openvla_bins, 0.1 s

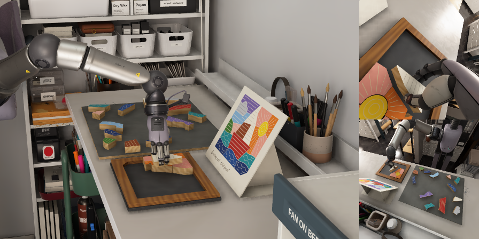R -44 101 1596, 3 81 58, 5 58 -81, 28, tips 13 18 104, 20 57 105, 5 60 105, -8 36 47. Base. Camera 675, 0 -95 -32

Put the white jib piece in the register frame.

129 131 128 128 126 128 41 127 128 128 128 128 128 128 128 128 128 128 128 128 128 128
